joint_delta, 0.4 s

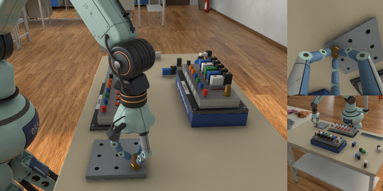R joints 35 32 100 7 41 -157, 399 -296 874, 0 0 -100, -44 90 0, 21, tips 0 -19 145, 16 9 144, -16 9 144. Torso joints 255. Base. Camera 381 -812 1294, 7 89 -44, 100 -9 -2

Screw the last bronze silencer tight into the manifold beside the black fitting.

R499509502502488499509t500496502i505503502m496502503
